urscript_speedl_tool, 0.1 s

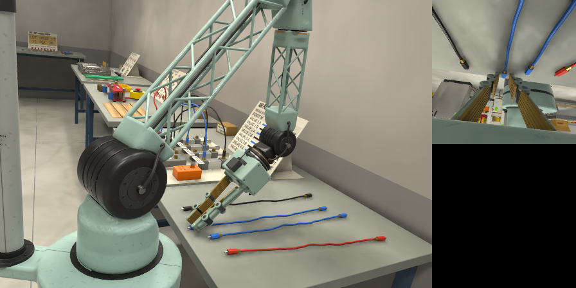R 10 503 889, -63 71 -32, 45 0 -89, 30. Base. Camera 534, 4 29 96, 99 -13 0

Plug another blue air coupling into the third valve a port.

speedl(in_tool([0.000, 0.000, 0.000, 0.00, 0.00, 0.00]), a=5)
rq_move(255)
set_base([0.000, 0.000, 0.00])
